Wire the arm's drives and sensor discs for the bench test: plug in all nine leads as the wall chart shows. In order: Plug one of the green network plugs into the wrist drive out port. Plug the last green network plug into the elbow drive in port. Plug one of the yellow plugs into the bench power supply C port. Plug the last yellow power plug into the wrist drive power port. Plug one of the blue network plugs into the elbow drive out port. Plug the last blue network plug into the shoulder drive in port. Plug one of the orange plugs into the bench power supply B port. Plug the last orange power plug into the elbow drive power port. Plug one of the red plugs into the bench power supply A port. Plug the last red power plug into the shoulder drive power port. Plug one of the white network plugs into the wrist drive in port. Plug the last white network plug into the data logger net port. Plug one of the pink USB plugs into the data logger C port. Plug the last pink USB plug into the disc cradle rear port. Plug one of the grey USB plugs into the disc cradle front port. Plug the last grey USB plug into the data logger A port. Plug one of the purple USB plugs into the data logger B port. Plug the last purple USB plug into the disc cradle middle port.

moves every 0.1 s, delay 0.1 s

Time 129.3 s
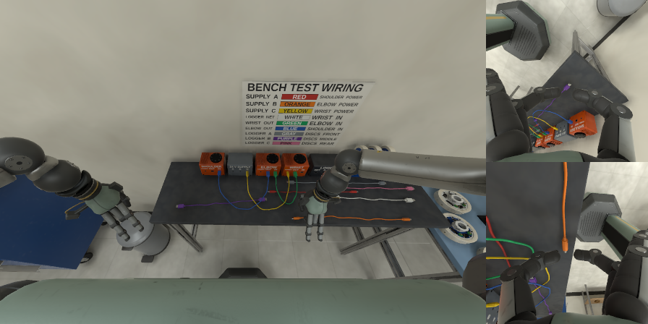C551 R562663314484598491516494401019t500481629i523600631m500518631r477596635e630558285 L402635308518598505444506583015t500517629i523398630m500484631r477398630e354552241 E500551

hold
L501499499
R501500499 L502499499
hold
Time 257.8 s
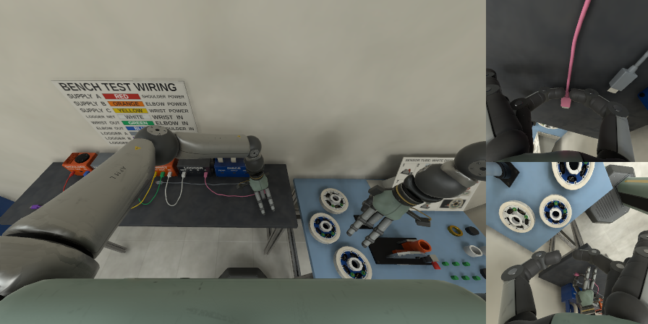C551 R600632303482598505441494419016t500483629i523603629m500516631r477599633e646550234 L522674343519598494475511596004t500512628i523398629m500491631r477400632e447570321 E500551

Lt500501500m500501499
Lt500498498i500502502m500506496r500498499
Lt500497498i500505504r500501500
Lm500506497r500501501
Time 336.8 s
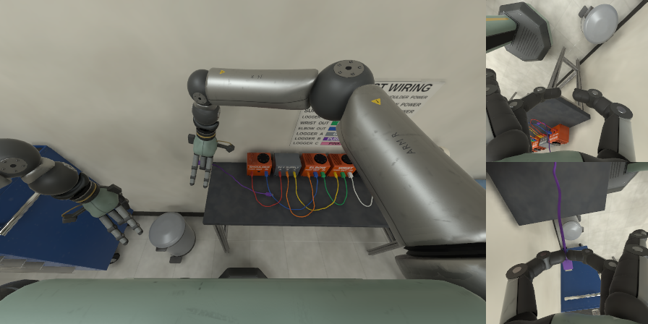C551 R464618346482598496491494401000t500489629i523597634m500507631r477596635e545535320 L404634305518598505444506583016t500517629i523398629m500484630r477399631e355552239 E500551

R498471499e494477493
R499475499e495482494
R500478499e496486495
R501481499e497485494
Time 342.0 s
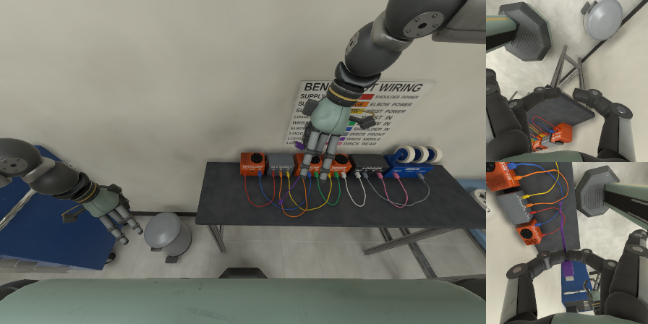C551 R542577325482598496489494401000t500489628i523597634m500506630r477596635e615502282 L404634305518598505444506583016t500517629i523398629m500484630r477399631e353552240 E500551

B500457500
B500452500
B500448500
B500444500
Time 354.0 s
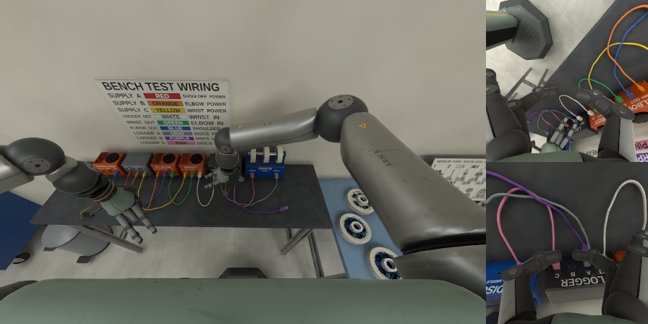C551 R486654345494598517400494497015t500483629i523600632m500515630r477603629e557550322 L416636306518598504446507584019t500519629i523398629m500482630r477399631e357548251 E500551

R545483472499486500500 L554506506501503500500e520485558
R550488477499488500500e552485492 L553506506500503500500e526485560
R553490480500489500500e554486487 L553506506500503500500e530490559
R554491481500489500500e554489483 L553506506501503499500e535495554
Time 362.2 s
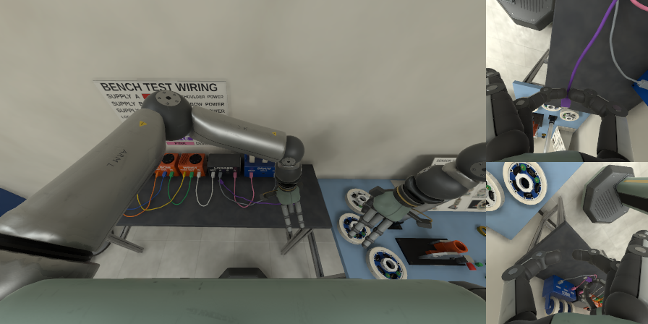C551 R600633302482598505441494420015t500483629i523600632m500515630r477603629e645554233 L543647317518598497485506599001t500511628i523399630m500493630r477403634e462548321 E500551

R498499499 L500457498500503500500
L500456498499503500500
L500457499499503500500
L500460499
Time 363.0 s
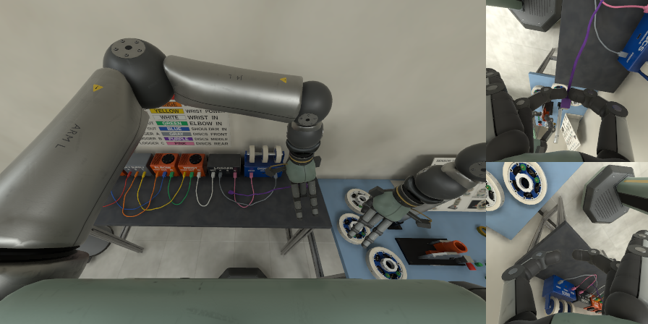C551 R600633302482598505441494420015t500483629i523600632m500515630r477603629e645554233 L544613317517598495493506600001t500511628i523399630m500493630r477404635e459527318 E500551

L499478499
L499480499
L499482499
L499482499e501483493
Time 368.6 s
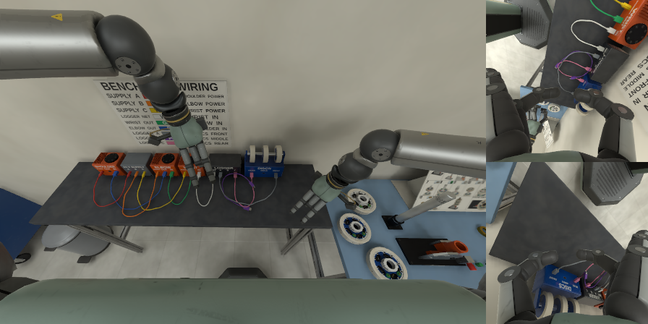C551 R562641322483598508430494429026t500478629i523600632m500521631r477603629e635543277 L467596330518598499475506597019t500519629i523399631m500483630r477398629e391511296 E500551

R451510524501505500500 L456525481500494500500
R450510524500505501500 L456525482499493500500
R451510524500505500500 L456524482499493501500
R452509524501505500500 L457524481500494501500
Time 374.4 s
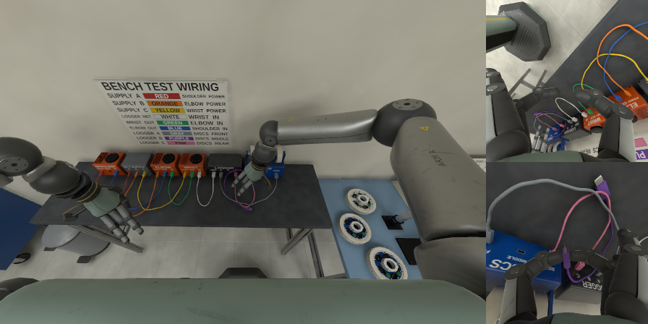C551 R509654348485598511418494444005t500486629i523582643m500509629r477583643e585552319 L404633305518598505444506583019t500519629i523399631m500483630r477398629e355553240 E500551

R500498499i500497501r500497501
R499491499500498500500m500487493r500496502
R498483500500495500500e498487501
R496472501500492500500e499480501
R494462502500490500500e497476500
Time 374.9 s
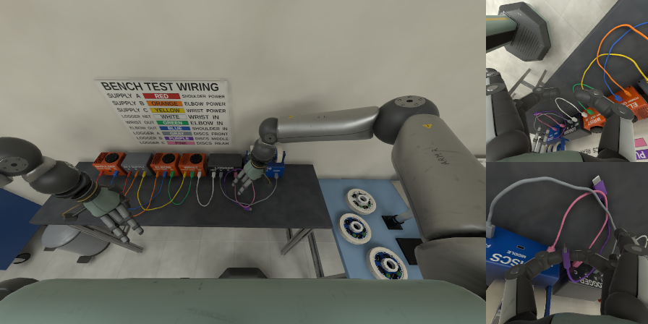C551 R509650348485598510420494441005t500486629i523578645m500509629r477578645e584549319 L404633305518598505444506583019t500519629i523399631m500483630r477398629e355553240 E500551

R493458503500489500500e498473499
R493460502500487500500
R492461505500485500500
R491465508500483500500
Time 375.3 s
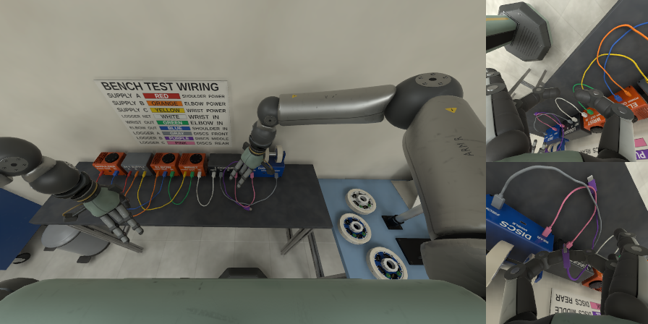C551 R505633350483598508431494428005t500486629i523578645m500509629r477578645e583538318 L404633305518598505444506583019t500519629i523399631m500483630r477398629e355553240 E500551

R492471509499482500500
R492474509500482500500
R493477510500482500500
R493478510500482500500
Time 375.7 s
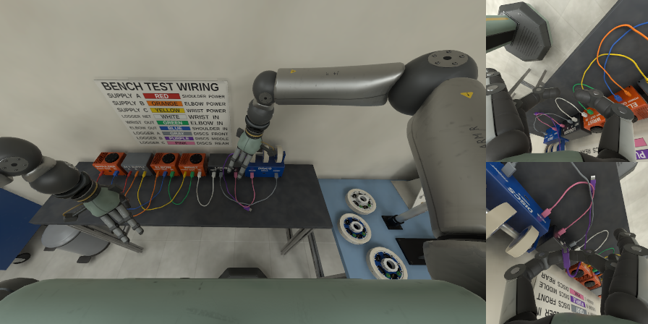C551 R501620353482598503452494412005t500486629i523578645m500509629r477578645e579530318 L404633305518598505444506583019t500519629i523399631m500483630r477398629e355553240 E500551

R493479510500482500500
R492478510500482500500
R493478510500483500500
R494477509500484500500e479484497
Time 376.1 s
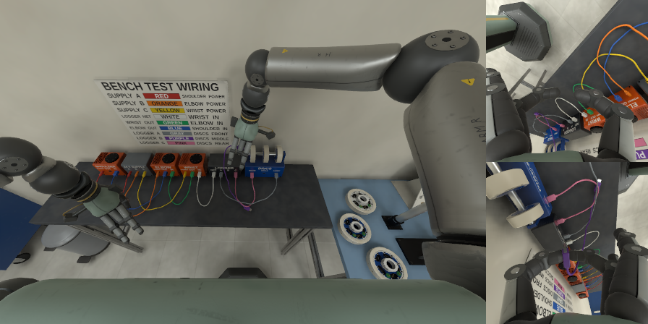C551 R498611358482598498478494403005t500486629i523578645m500509629r477578645e572524318 L404633305518598505444506583019t500519629i523399631m500483630r477398629e355553240 E500551

R496478506500488500500e482484496
R497479505500491500500
R499482503500493500500
R500482502501495500500
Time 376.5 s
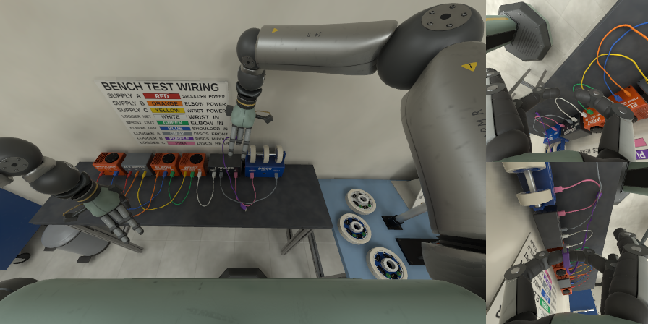C551 R495602362483598494497494400005t500486629i523578645m500509629r477578645e565518316 L404633305518598505444506583019t500519629i523399631m500483630r477398629e355553240 E500551

R500484500500497500500
R500484500500498501500
R500484500500498501500
R501484500500498500500
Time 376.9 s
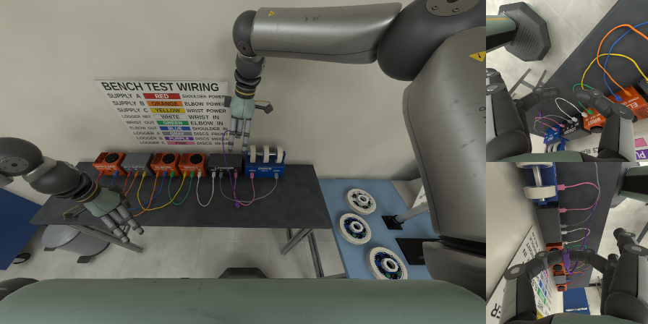C551 R495595362483598493503494400005t500486629i523578645m500509629r477578645e562514315 L405633305518598505444506583019t500519629i523399631m500483630r477398629e355553240 E500551

R501486500500498500500
R500488500500498500500
R500492499
hold
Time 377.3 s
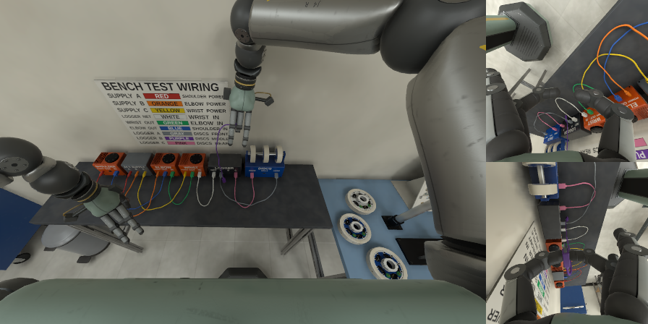C551 R494589363483598493507494400005t500486629i523578645m500509629r477578645e560511313 L404633305518598505444506583019t500519629i523399631m500483630r477398629e355553240 E500551

hold
hold
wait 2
R502500498
hold
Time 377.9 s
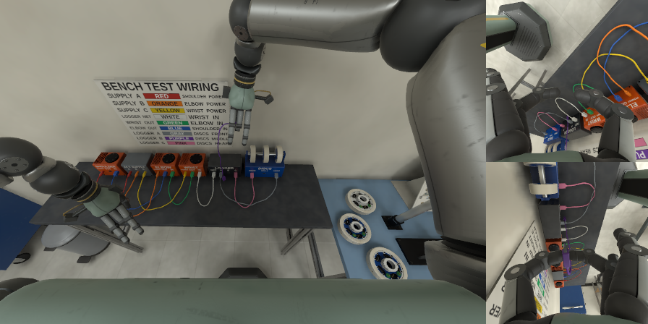C551 R494589363483598493507494400005t500486629i523578645m500509629r477578645e560510313 L404633305518598505444506583019t500519629i523399631m500483630r477398629e355553240 E500551

hold
hold
R505497495500501500500
R508495490
R510494487500502500500e514492495
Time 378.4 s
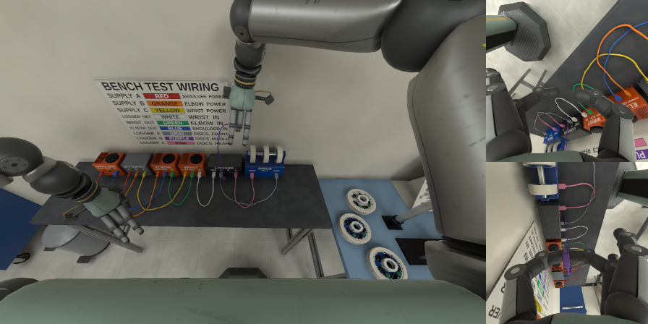C551 R495589362483598493506494400005t500486629i523578645m500509629r477578645e561510313 L405633305518598505444506583019t500519629i523399631m500483630r477398629e355553240 E500551

R512494487500503500500e514489493
R512493487e514491493
R510491487500502501500
R506484490500502501500t500509494m500488494
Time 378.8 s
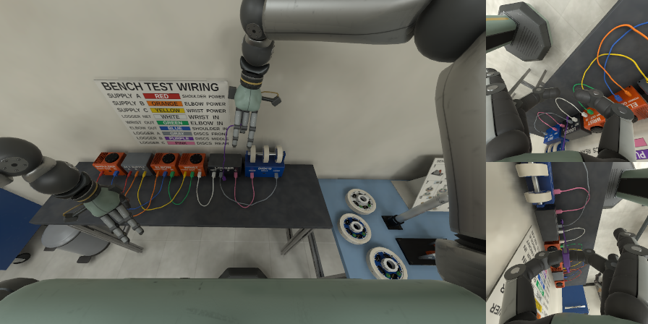C551 R499586357483598493503494400005t500486629i523578645m500509629r477578645e568506310 L404633305518598505444506583019t500519629i523399631m500483630r477398629e355553240 E500551

R504478494500502500500
R502476495500502500500
R500475495500502500500e494484491
R499479490e495482489
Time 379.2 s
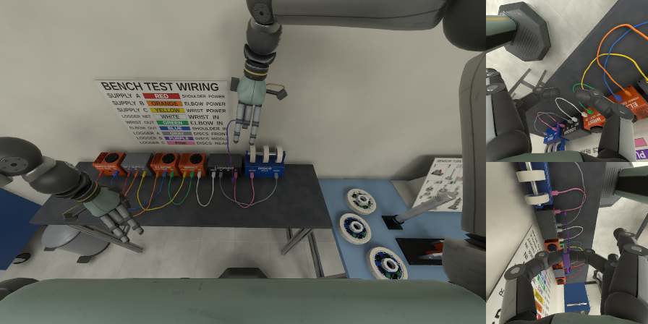C551 R501578355482598494500494400005t500486629i523578645m500509630r477578645e571502307 L404633305518598505444506583019t500519629i523399631m500483630r477398629e355553240 E500551

R497484484500501500500e499487491
R496492478e504494494
R495498474
R493501472
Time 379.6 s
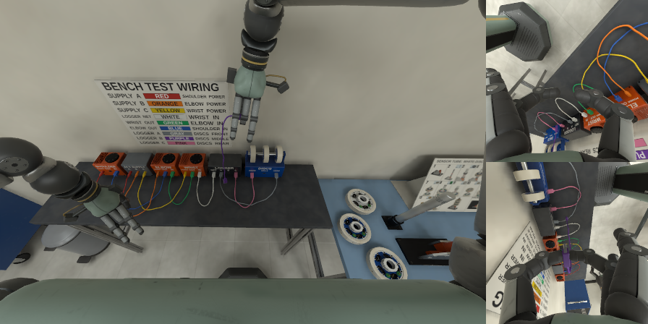C551 R499571349483598495498494400005t500486629i523578645m500509630r477578645e572496303 L404633305518598505444506583019t500519629i523399631m500483630r477398629e355553240 E500551

R493501473
R493501472 L501499499
R492501472
R492501472
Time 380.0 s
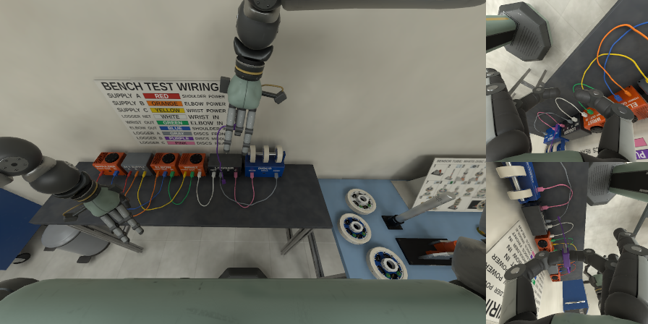C551 R496572337483598495498494400005t500487629i523578645m500509630r477578645e575496302 L404633305518598505444506583019t500519629i523399631m500483630r477398629e355553240 E500551

R493501472
R494501472499500501500
R494501473
R495506478
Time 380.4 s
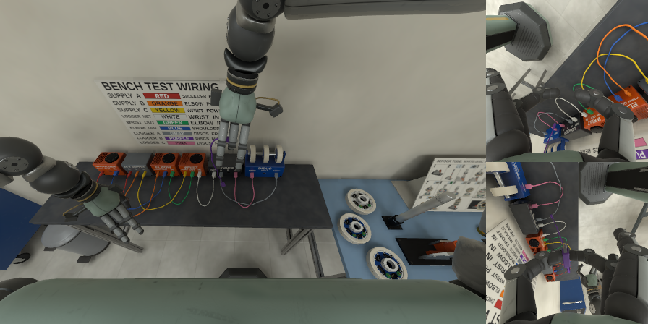C551 R492573326483598494498494400005t500487629i523578645m500509630r477578645e577497303 L405633305518598505444506583019t500519629i523399631m500483630r477398629e355552240 E500551

R496511484
R498516490
R500519496
R502521498e498508506
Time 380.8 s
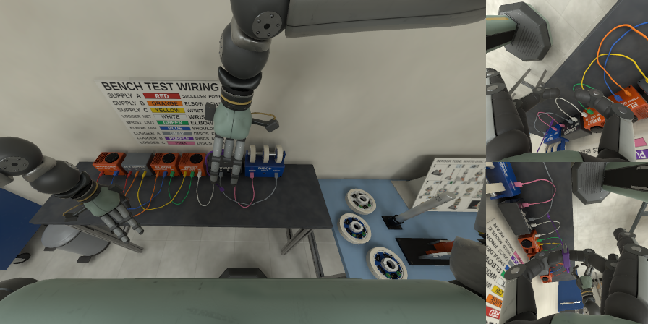C551 R490578319482598494498494400005t500487629i523578645m500509630r477578645e577499305 L404633305518598505444506583019t500519629i523399631m500483630r477398629e355552241 E500551

R502521499
R502518499
R501514498
R501508498
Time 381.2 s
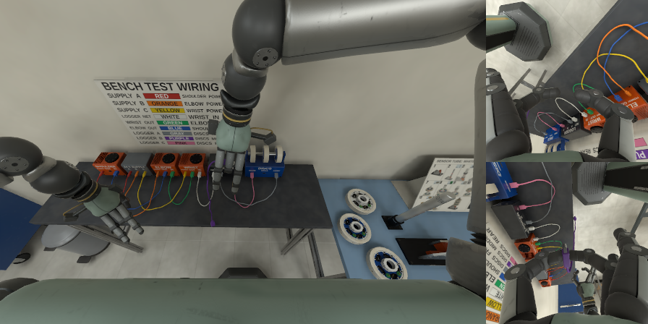C551 R490587319482598494498493400005t500487629i523578645m500509630r477578645e577503307 L405633305518598505444506583019t500519629i523399631m500483630r477398629e355552240 E500551

hold
hold
hold
hold
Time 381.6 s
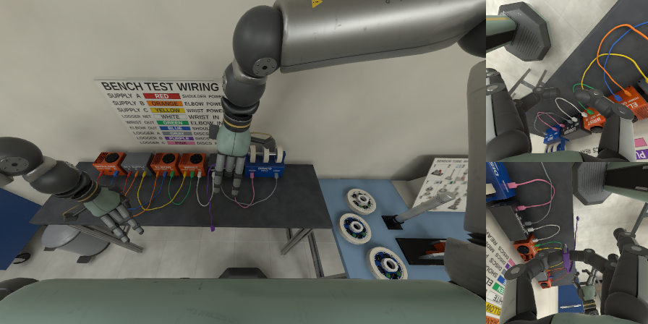C551 R490589319482598494498493400005t500487629i523578645m500509630r477578645e577504308 L405633305518598505444506583019t500519629i523399631m500483630r477398629e355553240 E500551

hold
hold
hold
hold
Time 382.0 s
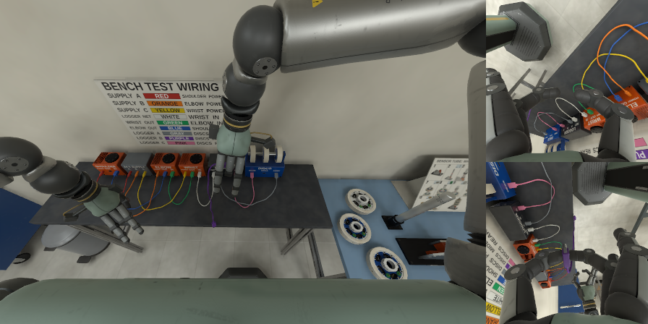C551 R490589319482598494498493400005t500487629i523578645m500509630r477578645e577504308 L405633305518598505444506583019t500519629i523399631m500483630r477398629e355552240 E500551

hold
hold
hold
R501498493
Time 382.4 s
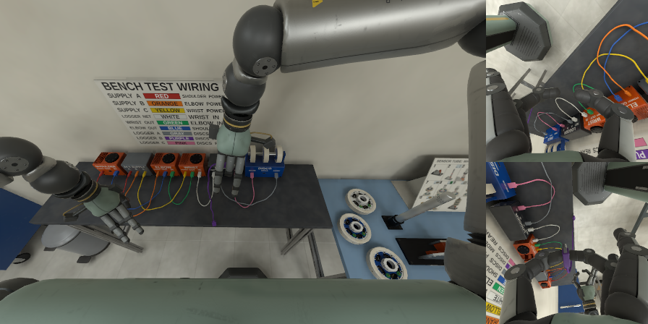C551 R490589319482598494498493400005t500487629i523578645m500509630r477578645e577504308 L405633305518598505444506583019t500519629i523399631m500483630r477398629e355552240 E500551

R500497487
R500496482
R500496481
R500493485
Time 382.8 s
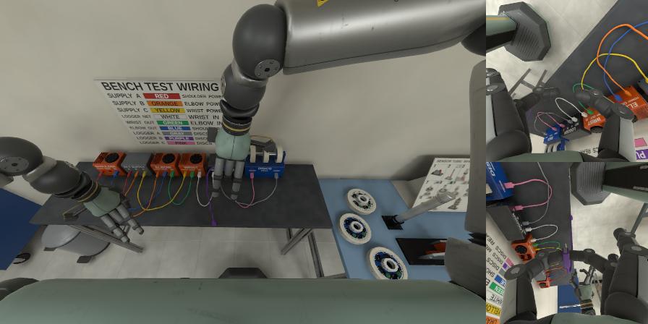C551 R490588314482598494498494400005t500487629i523578645m500509630r477578645e577504307 L405633305518598505444506583019t500519629i523399631m500483630r477398629e355552240 E500551

R501490491
R501490497
R502492501
R502496505
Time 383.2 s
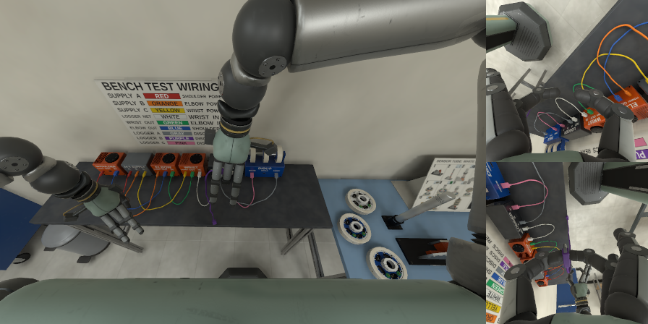C551 R490585310482598494498494400005t500487629i523578645m500509630r477578645e577502306 L405633305518598505444506583019t500519629i523399631m500483630r477398629e355552240 E500551

R503500509
R503503511
R503503511
R504503510501500500500
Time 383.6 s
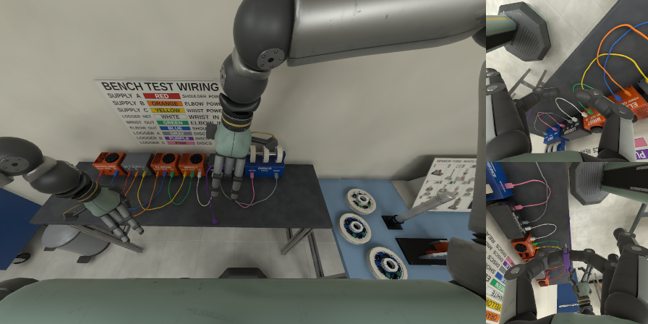C551 R490585314482598494498493400005t500487629i523578645m500509630r477578645e578503307 L405633305518598505444506583019t500519629i523399631m500483630r477398629e355552240 E500551

R504503510
R503504509
R503504508e498500501
R503504509
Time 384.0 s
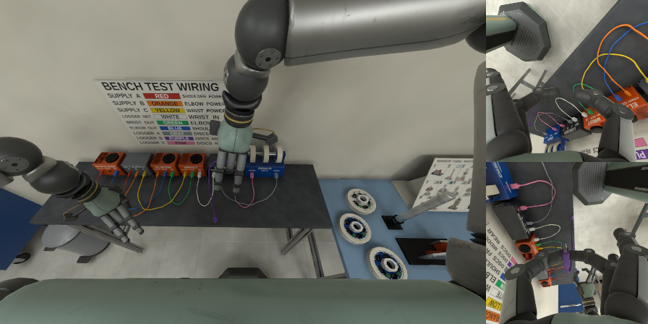C551 R491587319482598494498494400005t500487629i523578645m500509630r477578645e578504307 L404633305518598505444506583019t500519629i523399631m500483630r477398629e355552240 E500551

R503503508
R503503504
hold
R501499498
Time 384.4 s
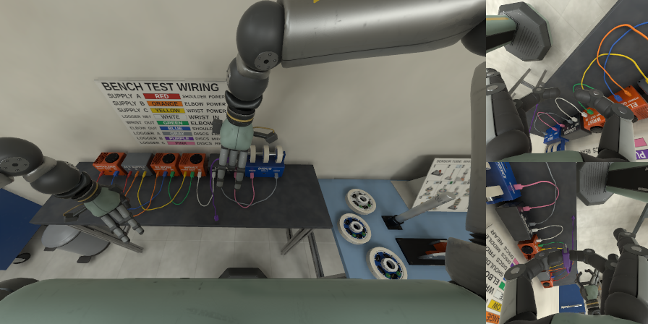C551 R492589323482598494498494400005t500487629i523578645m500509630r477578645e578504307 L405634305518598505444506583019t500519629i523399631m500483630r477398629e355552240 E500551

hold
hold
hold
hold
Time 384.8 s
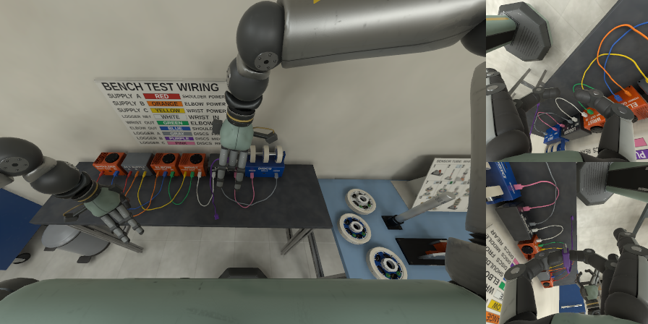C551 R492589323482598494498494400005t500487629i523578645m500509630r477578645e578504308 L404633305518598505444506583019t500519629i523399631m500483630r477398629e355553240 E500551

R509501501
R517503503500499500500
R526505505
R533507506500499500500
